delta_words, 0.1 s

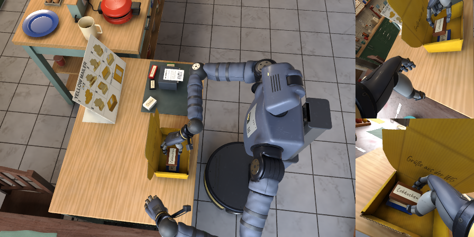R -60 1343 448, -2 96 -29, -100 0 9, 49, tips 15 14 124, 24 79 125, 6 79 125, -10 43 56, -22 42 51. L -111 1303 170, 0 100 0, 58 0 -82, 80, tips 15 1 125, 21 -94 125, 4 -94 126, -13 -95 122, -27 -96 107. Base. Camera 2304, -2 90 43, 100 3 0

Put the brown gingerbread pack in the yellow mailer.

R right 1 down 41 near 1 tipaway 0 close 15t501524496i499487498m500489497r500500500l500500500 L up 1 away 2t500500500i500500500m500500500r500500500l500500500 B500500500
